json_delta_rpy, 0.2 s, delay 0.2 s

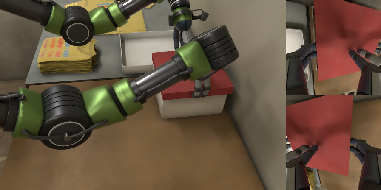R 744 61 136, 7 28 -96, 4 -96 -28, 81, tips 0 -49 146, 12 49 147, -12 49 147. L 741 192 136, 9 -29 -95, -1 -96 29, 81, tips 0 49 146, 12 -49 146, -12 -49 147. Base. Camera 527 -525 636, 8 73 -68, 99 -11 -1

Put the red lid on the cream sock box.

{"right": {"position": {"x": 0.0, "y": 0.0, "z": -0.3}, "grip": 0.52, "middle": {"middle_x": 0.0, "middle_y": -1.1, "middle_z": 0.0}}, "left": {"grip": 0.52, "middle": {"middle_x": 0.0, "middle_y": 1.2, "middle_z": -0.1}}}
